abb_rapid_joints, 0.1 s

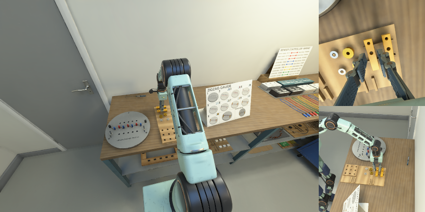R joints 1 53 -3 74 3 53 85, 638 -30 51, 0 0 -100, 100 -1 0, 29. Torso joints 441. Base. Camera 0 119 694, 71 -15 -69, -20 -98 0
MoveAbsJ [0.8,53.4,-3.4,73.9,3.5,52.7,85.4], vmax, fine, tool0;
g_MoveTo 29.0;
Set_torso [441.0];
Set_base [0.0,0.0,0.0];

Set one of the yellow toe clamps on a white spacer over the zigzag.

MoveAbsJ [1.6,54.5,-2.2,74.1,2.3,51.4,86.1], vmax, fine, tool0;
Set_base [-0.1,0.0,0.0];
